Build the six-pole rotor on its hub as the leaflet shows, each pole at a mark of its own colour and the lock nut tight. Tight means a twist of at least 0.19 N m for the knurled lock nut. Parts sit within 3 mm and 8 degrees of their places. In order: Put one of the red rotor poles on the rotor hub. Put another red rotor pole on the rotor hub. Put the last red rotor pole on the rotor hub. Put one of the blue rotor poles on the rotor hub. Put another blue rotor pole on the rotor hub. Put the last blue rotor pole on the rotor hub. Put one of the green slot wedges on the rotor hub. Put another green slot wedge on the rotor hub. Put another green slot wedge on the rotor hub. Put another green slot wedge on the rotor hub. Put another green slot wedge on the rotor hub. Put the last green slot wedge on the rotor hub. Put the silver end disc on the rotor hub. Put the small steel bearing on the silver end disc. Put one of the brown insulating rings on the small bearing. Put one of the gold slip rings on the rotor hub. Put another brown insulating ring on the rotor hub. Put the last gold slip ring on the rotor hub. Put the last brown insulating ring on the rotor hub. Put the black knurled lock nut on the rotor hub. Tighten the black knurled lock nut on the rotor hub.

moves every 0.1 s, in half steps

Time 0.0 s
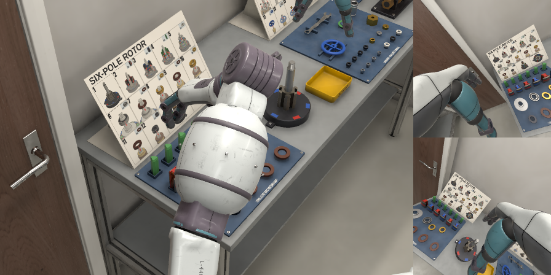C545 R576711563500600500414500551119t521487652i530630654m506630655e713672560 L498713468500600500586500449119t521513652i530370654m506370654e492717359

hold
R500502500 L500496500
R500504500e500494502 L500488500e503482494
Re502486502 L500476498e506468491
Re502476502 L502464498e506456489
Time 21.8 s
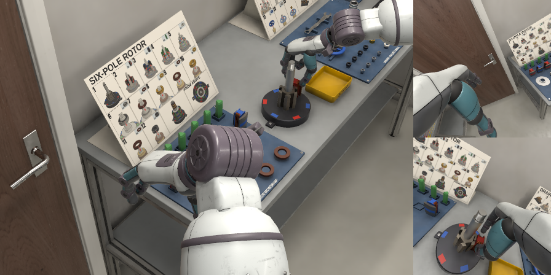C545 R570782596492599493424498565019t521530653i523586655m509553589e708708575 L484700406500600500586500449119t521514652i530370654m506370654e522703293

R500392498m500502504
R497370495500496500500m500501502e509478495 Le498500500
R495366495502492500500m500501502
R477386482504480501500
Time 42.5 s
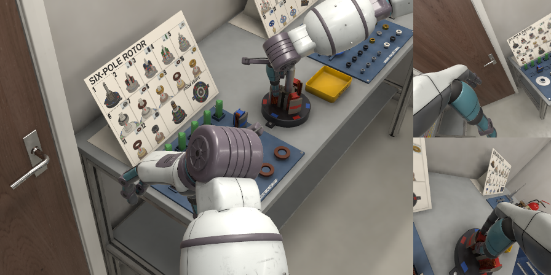C545 R555787589508600500517498599013t522534653i523579655m509556579e653693579 L484700406500600500586500449119t521514652i530370654m506370654e522703294

R502502500t500500499e504512503
Rt500498500i499503500e502506502
Rt500494500i499507499m500499503
Rt500493500m500500505
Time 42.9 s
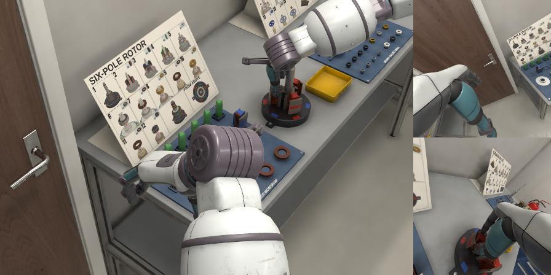C545 R555787590508600501517498599017t522532653i523583655m509555579e653694579 L484700406500600500586500449119t521514652i530370654m506370654e522703293

Rt500497500m500500507
Rt500501500i500501500m500500508
Rm500500507
R500486498m500499505
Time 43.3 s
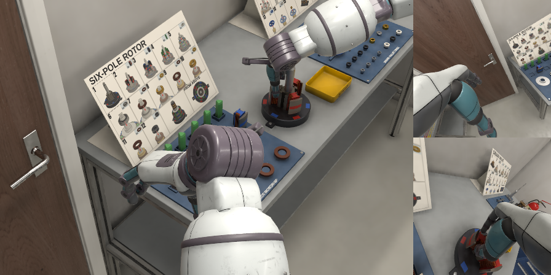C545 R555787589508600501517498599021t522529653i522587654m509555589e653694579 L484700406500600500586500449119t521514652i530370654m506370654e522703293

R500460498m500500504
R500426498
R502396500500502500500e519462495
R493382495502508502500e507456493
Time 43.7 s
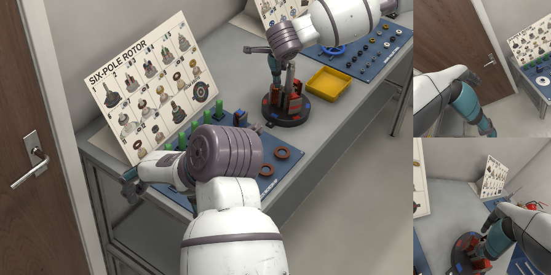C545 R555774589508600501517498599021t522530653i523587654m509555593e656690579 L484700406500600500586500449119t521514652i530370654m506370654e522703293

R477388482505520507500e478454488
R452424462507532509500e441466486
R429482440507536509500e400486482
R410522429504538511500e380502478
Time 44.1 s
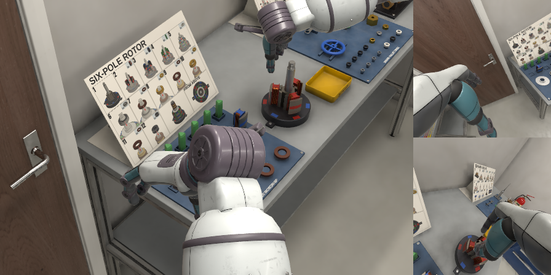C545 R550758584502600503532497595021t522530653i523587654m509555593e647684576 L485700406500600500586500449119t521514652i530370654m506370654e522703293

R407554422504538513500e371516473
R414566429504536515500e381530472
R429586438504530513500e395544473
R448584457502524511500e422548479
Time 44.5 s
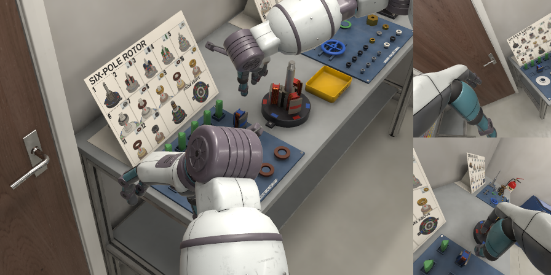C545 R530771569494600507557498582021t522530653i523587654m509555593e624689571 L484700406500600500586500449119t521514652i530370654m506370654e522702293

R474578475501518508500e453542488
R491554492499512506500e480532497
R500526498499506504500e492514499
hold
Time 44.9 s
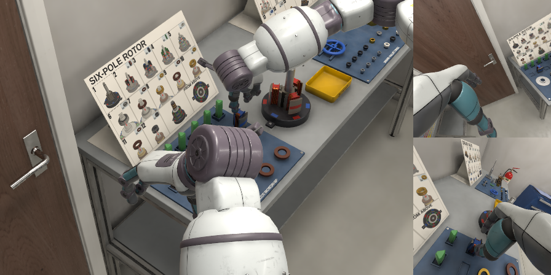C545 R526783566491599507565500576021t522530653i523587654m509555593e617695569 L484700406500600500586500449119t521514652i530370654m506370654e522703293

hold
hold
R498526500
R496550499t500501500
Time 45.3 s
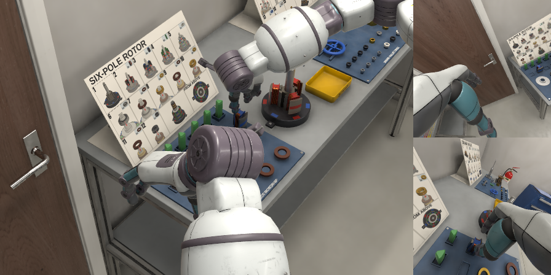C545 R526784565490599508565501576021t522530653i523587654m509555593e617696569 L484700406500600500586500449119t521514652i530370654m506370654e522703293

R500558500t499505500i500496500
R500540500t500508500i501493500
R502522500t500510500i501490500
R502512498t501500500i500498500
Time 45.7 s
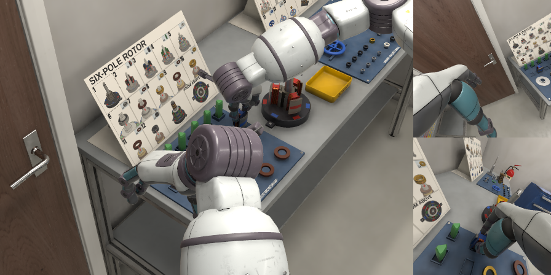C545 R526793565490599507564501576011t522536653i523580655m509555593e616701569 L484700406500600500586500449119t521514652i530370654m506370654e522703293

Rt500504498i500497498m500500499
Rt501513496i502489496m500499496
Rt501522493i503481494
Rt501520494m500500496
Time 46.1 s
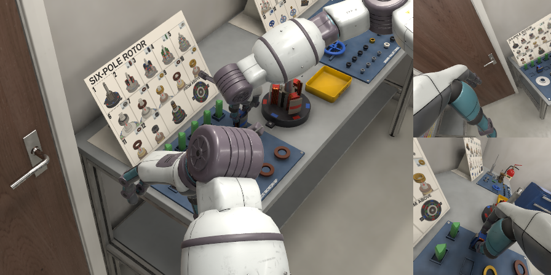C545 R526794565490599507564501576009t522537652i524579654m509554590e616701569 L484700406500600500586500449119t521514652i530370654m506370654e522703293

Rt501521494i503481494m500500496
R500500500t502521494m500500496
Rm500500496
Rm500500496
